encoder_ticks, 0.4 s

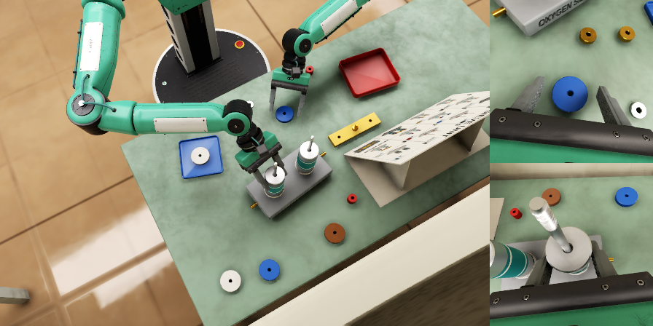R joints 81 35 -83 93 -130 65 -126, 761 -138 136, 66 12 -75, 18 -98 0, 53. L joints 76 40 -96 120 -139 51 -129, 558 34 36, 48 -47 -74, -70 -72 -1, 78. Torso joints 508. Base. Camera 1042 -342 1155, -33 15 -93, 51 86 -5
2973,2447,1107,3108,570,2792,612,53,2913,2500,952,3408,465,2629,576,78,508,0,0,2048

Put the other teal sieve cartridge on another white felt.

2970,2447,1107,3107,569,2790,612,78,2913,2500,952,3408,464,2629,576,78,508,0,0,2048
